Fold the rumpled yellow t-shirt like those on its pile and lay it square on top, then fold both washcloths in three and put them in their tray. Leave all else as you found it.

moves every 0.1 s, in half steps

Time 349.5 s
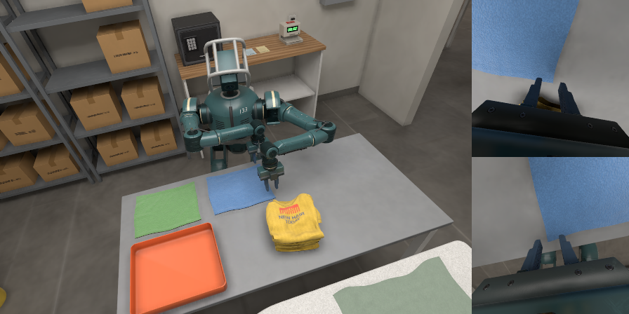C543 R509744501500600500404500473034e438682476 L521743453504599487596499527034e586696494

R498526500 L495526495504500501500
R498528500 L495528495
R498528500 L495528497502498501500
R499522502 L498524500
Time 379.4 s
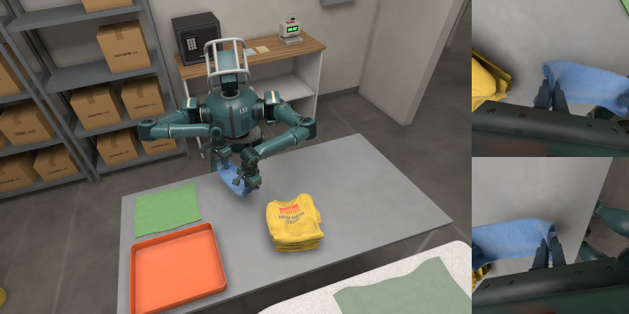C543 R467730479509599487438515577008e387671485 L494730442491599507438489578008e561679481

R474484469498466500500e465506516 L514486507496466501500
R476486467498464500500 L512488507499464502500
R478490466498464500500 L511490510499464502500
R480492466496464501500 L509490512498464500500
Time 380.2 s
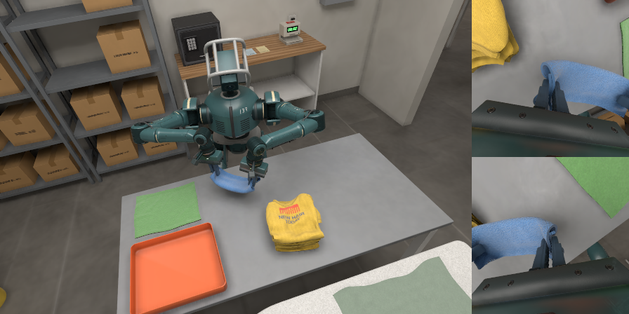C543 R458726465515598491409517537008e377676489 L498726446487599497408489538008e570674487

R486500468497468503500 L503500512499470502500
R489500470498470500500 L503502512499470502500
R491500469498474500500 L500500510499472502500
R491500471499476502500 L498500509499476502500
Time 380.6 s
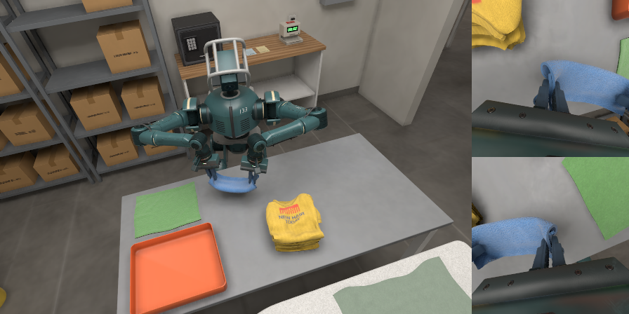C543 R455726457516598493402517512008e377679489 L499725449486599492402488514008e573672489

R495502477499478502500 L496500509499478502500
R497502478498480500500 L496498509499478502500
R497500480498482500500 L496498507498482500500
R498500482498484500500 L496500507498484500500
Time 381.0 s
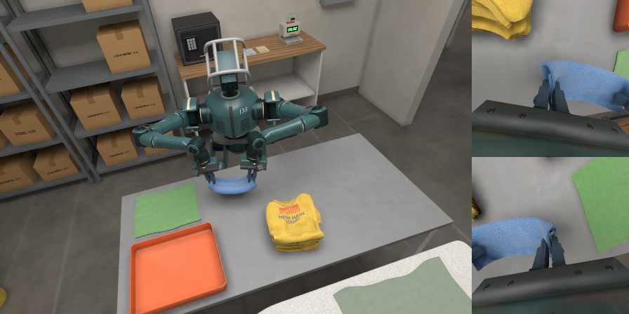C543 R454726452516599494401516499007e378680488 L498725451486598489401486501008e573671490

R499500486498486500500 L497500507499486502500
R499500488498488500500 L499500504500488502500
R500500490498490500500 L499500502500490500500
R500500490499490502500 L497500503500490500500
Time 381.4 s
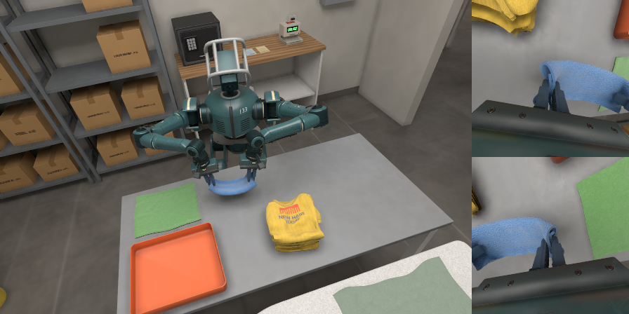C543 R454726449516599494402515488007e379681487 L498725452487598487402486490008e574671490

R498500492499492502500 L497500503499492502500
R499500494500494500500 L500500502499494502500
L500500502500496500500
R500500500500498500500 L500500500
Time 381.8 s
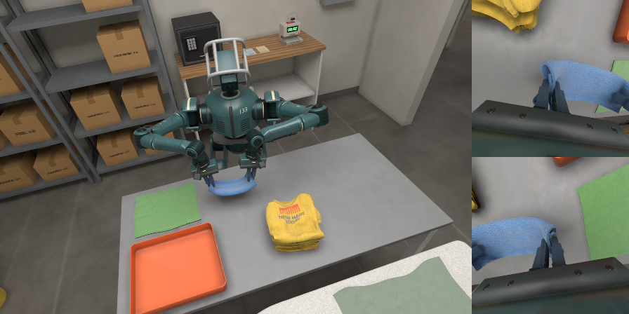C543 R454726448516599495403515483007e380681486 L497725453487598485402485486008e574670490

hold
hold
hold
hold
B501498501
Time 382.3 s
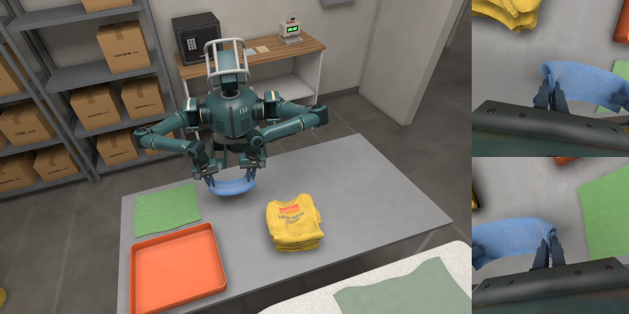C543 R454726448516599495403515483007e380681486 L497725453487598485402485486008e574670490

B502495502
B503491503
B504487505
B506483506
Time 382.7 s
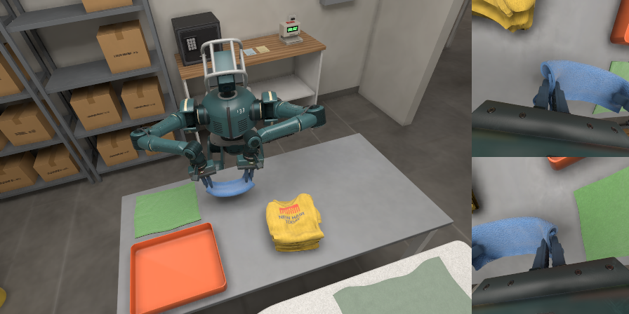C543 R451726446516599495403515482007e377681484 L494725451487598485402485485008e571670490

B508480507
B509477509
B509474510
B510472510
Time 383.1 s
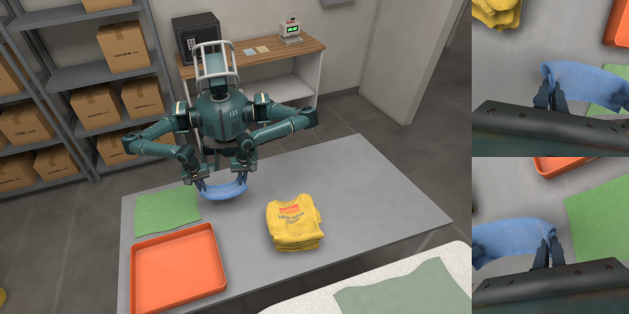C543 R443726441516599496403515479007e369681477 L487725447487598485403485482008e563670488

B511469511
B512467512
B513466513
B513464514
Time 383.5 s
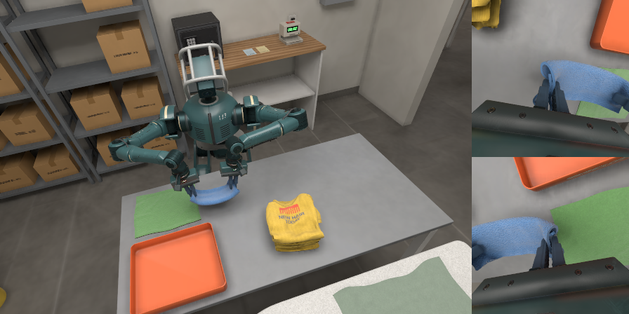C543 R433726434516599496404515475007e358681468 L476725442488598484404485479008e551670486

B513463514
B514463514
B514463514
B514463514
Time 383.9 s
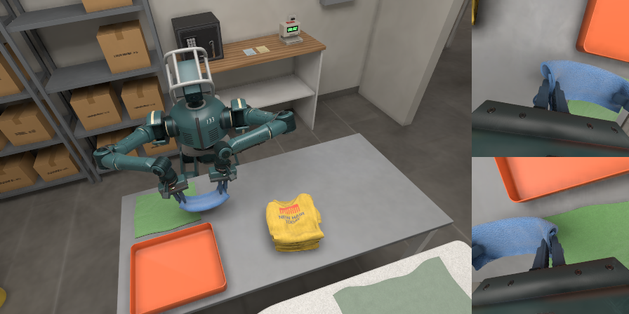C543 R424726427516599497405515472007e346681456 L466725436489598484404485475008e538670483

B513463513
B513464513
B513466513
B512468512
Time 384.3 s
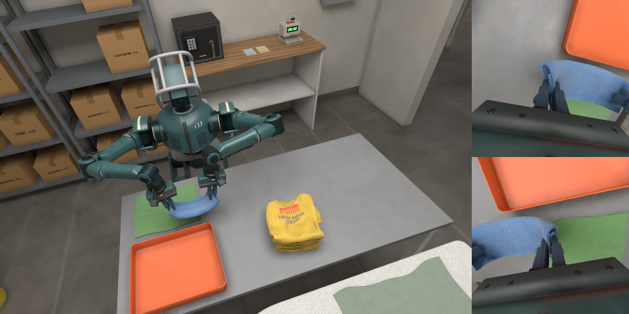C543 R413726417516599498407515467007e334681445 L455725429489598483406485471008e525670479

B511470511
B510472510
B509474510
B508477509
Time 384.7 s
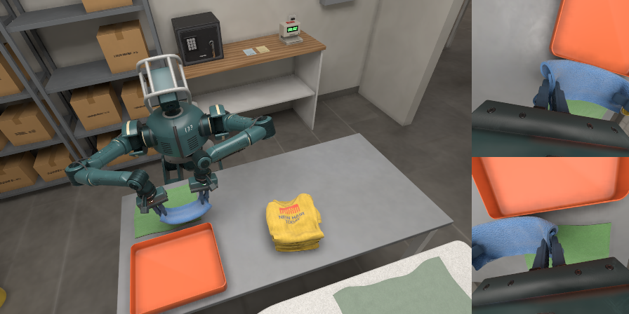C543 R405726411516599498408515464007e326681435 L447725424490598483407485468008e515670476

B507481507
B506484505
B504488504
B503491504
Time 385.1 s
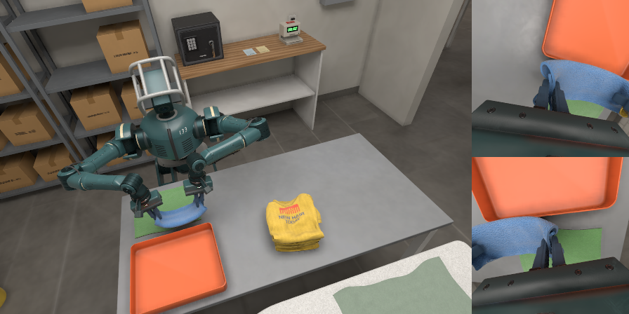C543 R401726407516599499408515463007e321681430 L442725421490598483407485466008e510670474

hold
B501499501
hold
hold
hold
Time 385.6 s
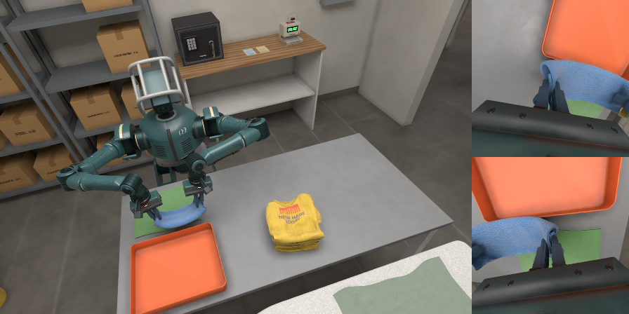C543 R401726407516599499408515463007e320681429 L442725420490598483407485466008e509670473

hold
hold
R501498487 L499500488
R500496475498500499500 L501500477498500500500
R503498469496502499500 L503500469498502499500
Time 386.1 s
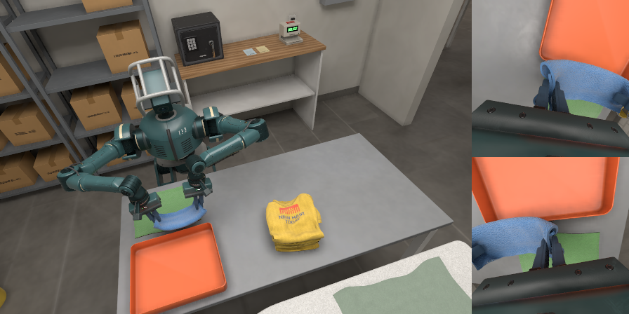C543 R401725403517599497408515463007e321681428 L442725417490598482407485466008e508671472

R504498466495502497500 L506498464498502499500
R503498460495502497500 L509498459498502499500
R504498454493504497500 L508498455496502499500
R505498450493504497500 L507498451496502499500
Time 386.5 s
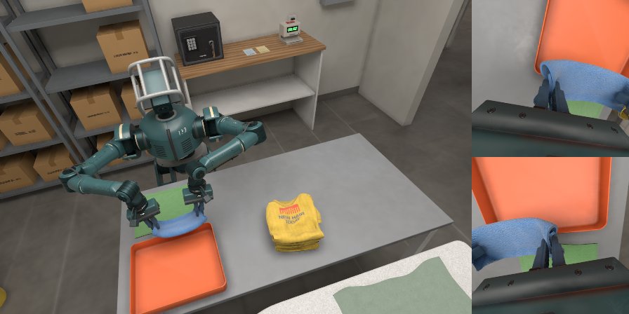C543 R402725394519598493408515465007e323682427 L444725408491598480406485469008e505672469

R504498448493502497500 L506498447496504499500
R503498444493504497500 L506500445496504499500
R503500442493504497500 L505502443496502499500
R500502438491502496500 L507504441493502497500
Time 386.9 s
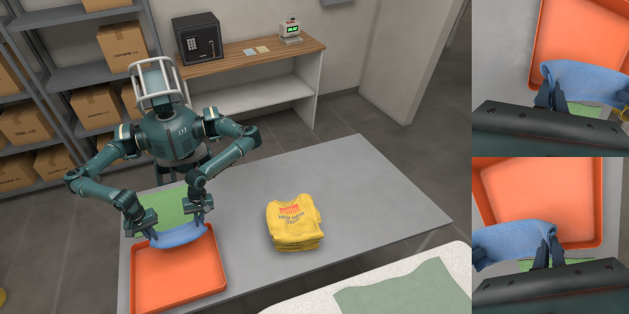C543 R403725381520597488407515466007e327682426 L445725395491597478405485472008e500674465

R498502437491502496500 L508504437491502498500
R499506434491500498500 L507506435493500497500
R500510430491500498500 L509510434493500497500
R500514430491500498500 L507514435491500496500
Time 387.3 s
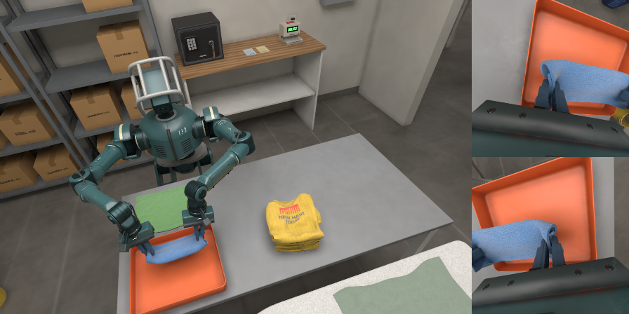C543 R403727366523596482407516466008e333684425 L447727381492596473405485474008e493677459

R501518434491500498500 L507516435491500496500
R501520440491502498500 L509520440491500498500
R504520446493502497500 L508524447493500497500
R507528451494500499500 L508528453493498497500
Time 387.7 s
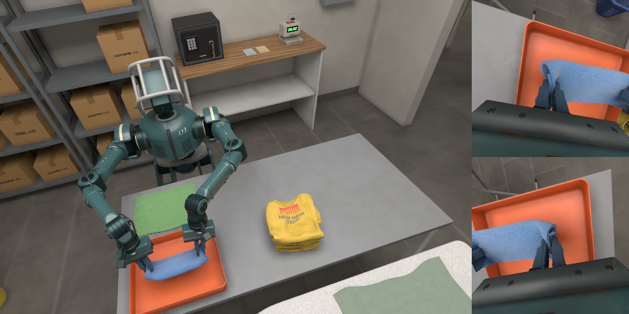C543 R404730355524594478407516466008e341687423 L448731369493595469404485475008e484681454

R508538455494500499500 L507534457495498497500
R506542464 L508540463495500497500
R504542472496500499500 L508538472495500497500
R502536483 L506532482
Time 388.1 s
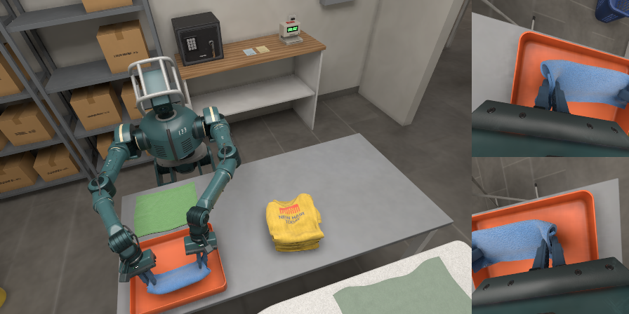C543 R405739347525594475408515465008e350692423 L450739361495594465404485475008e477687451

R500532492 L504530491
R499528494 L505528495
R499526496 L503526497
R499522496 L501524498
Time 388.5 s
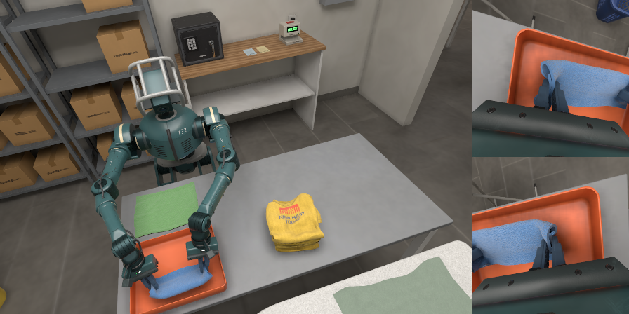C543 R406746345525593474408515465008e351696423 L450746359495593465404485475008e476691450

R500520498 L501520498
R500516500 L502518500
R500512500 L502514501
hold
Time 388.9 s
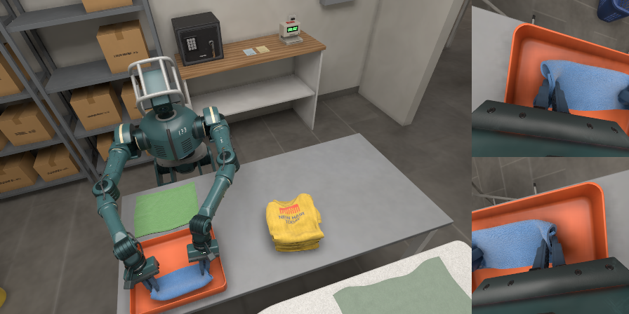C543 R406749345525593474408515465008e352697423 L450749359495594465404485475008e476693450

hold
hold
R498502499500500500527 L502502500500500500526
R498500499
L502500500
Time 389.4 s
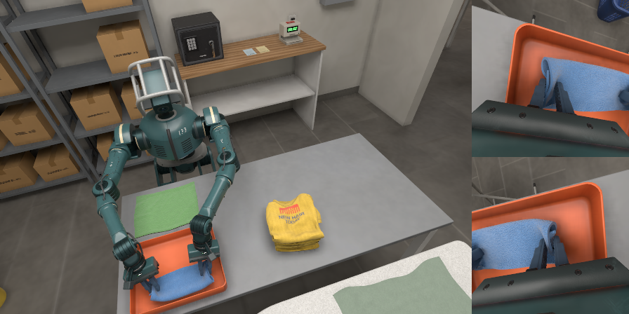C543 R405750345525593474408515465014e351698423 L451750359495593465404485475020e476693450

R500498502
R496498501 L504498501
R491498496 L508498500
R487496495 L513498501
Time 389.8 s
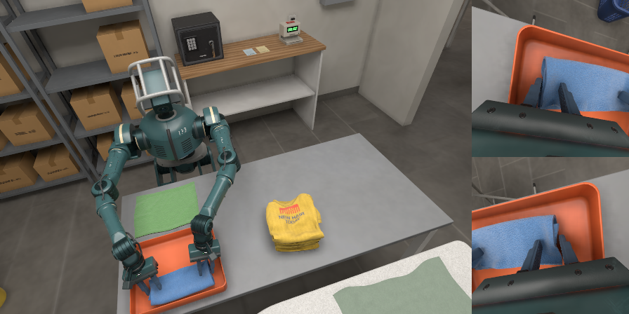C543 R404749345525593474408515465035e351698423 L452749359495593465404485475034e477693451

R485494495 L517496504
R485492495 L515492505
R489490496 L511490504
R491486498 L507484504
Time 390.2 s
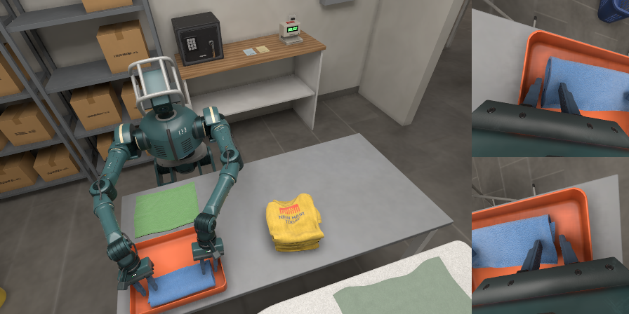C543 R401748344525593474408515465035e349697422 L455748360495593465404485475034e480692451

R494482499 L505480505
R494478501500500502500 L503476505
R493476504 L503474505
R494472508502500501500 L501472506502500500500
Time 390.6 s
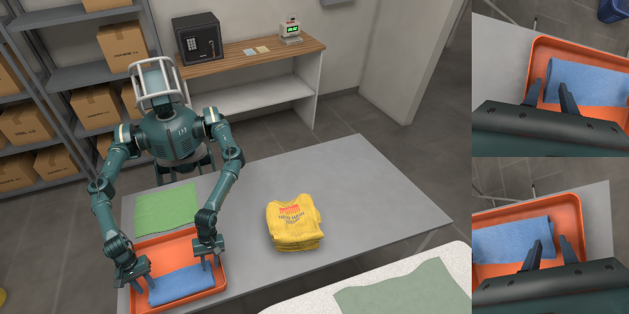C543 R400743344525593474408515465035e347694422 L456743361495593465404485475034e482689452

R492468510 L500470508
R497466513502500500500 L496466511502500501500
R500466516 L495464515504500501500
R500462518502500501500 L492462518504500501500
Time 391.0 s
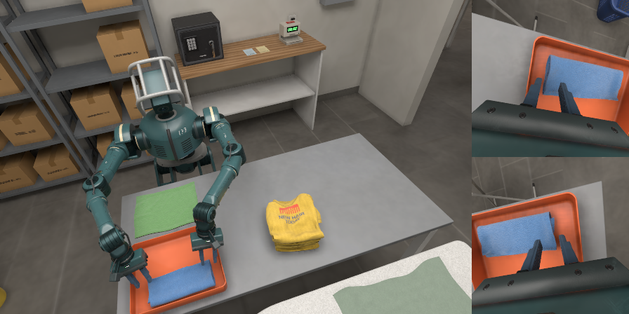C543 R399736347524594476407515465035e344691423 L455735364495594467404486475034e483685453

R498460519504500501500 L490460517
R501472512 L494476512
L499492502
hold
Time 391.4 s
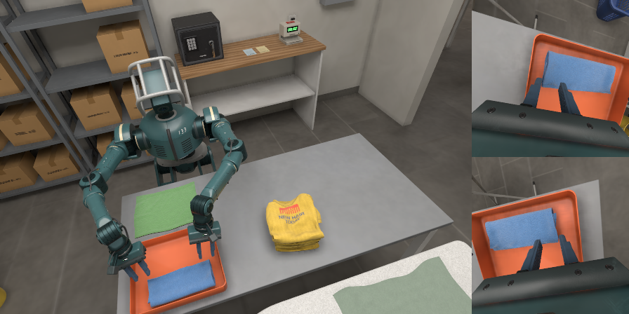C543 R399730349524594477407515466035e343688423 L454730366494594467404485475034e484682454

hold
B499500499
B495498489
B488495472
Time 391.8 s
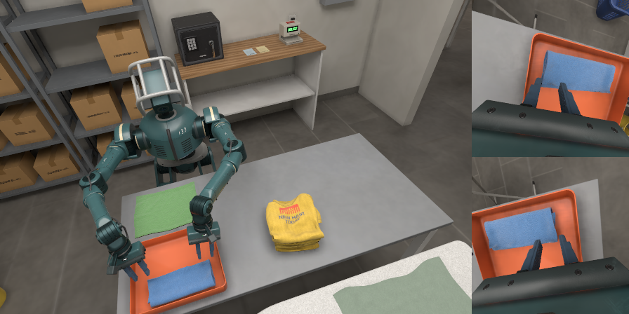C543 R397730350523594477407515467035e341688424 L452730366494594468404485476034e483682454

B481492456
B477490447
B477491446
R500500500 B480492455
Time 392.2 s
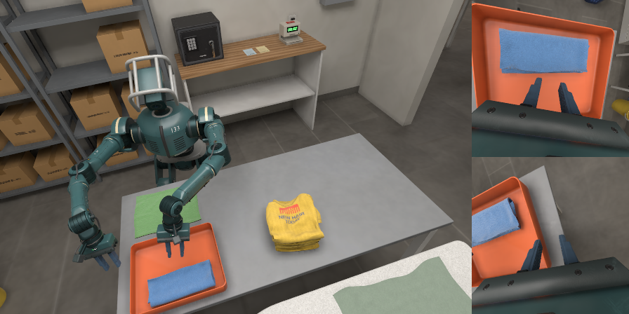C543 R364730361520594474403515481035e321688443 L421730369489594469401486491034e465682450

B487495471
hold
hold
R511502512 L505502505502500500500 B500500500
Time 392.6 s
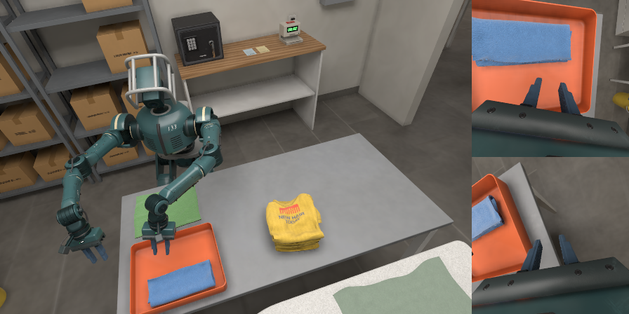C543 R354730366519594473402515486035e315688450 L411730371488594470401486496034e460682450

R517500529502500501500 L504498516502498500500
R522496540502498501500 L505496521501496498500
R528498543505498503500 L513500522503496497500
R532502548505498503500 L514500524504496499500
